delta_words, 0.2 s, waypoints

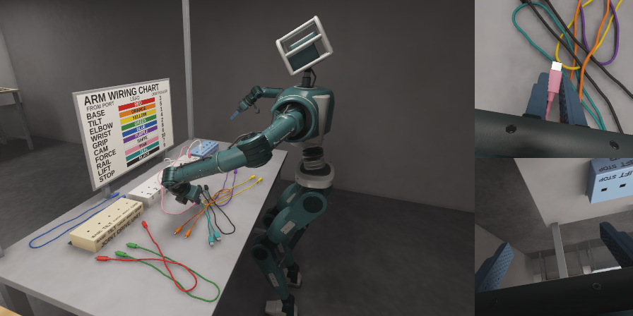R -2 392 1627, -61 77 19, -31 0 -95, 110. L -151 556 878, 26 77 58, 91 1 -42, 15. Base. Camera 598, 1 39 92, 100 -3 0

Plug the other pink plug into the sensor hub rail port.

L right 5 up 33 away 16 tipaway 1 cw 2 tipleft 3 close 15 B500500500
